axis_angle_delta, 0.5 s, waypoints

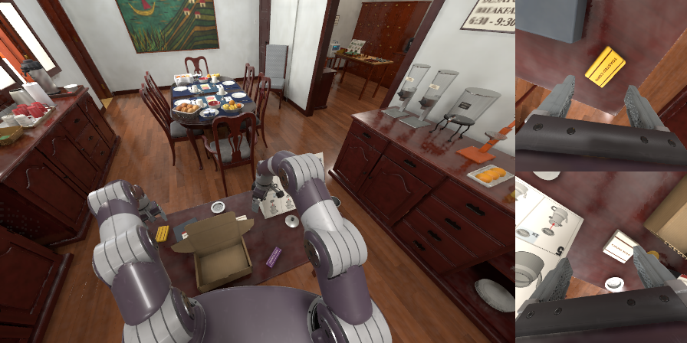R 523 -19 207, 2 10 -100, -90 44 2, 94. L 471 496 114, 0 0 -100, -60 80 0, 77. Base. Camera 26 1 885, 72 -1 -69, -2 -100 0

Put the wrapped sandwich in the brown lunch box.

right position: -0.4 7.1 -7.2; rotation: 0.05 -0.04 1.00 33.4
left position: -0.3 0.5 -1.3; rotation: 0.00 0.01 -1.00 27.6
base: 0.0 0.0 0.0
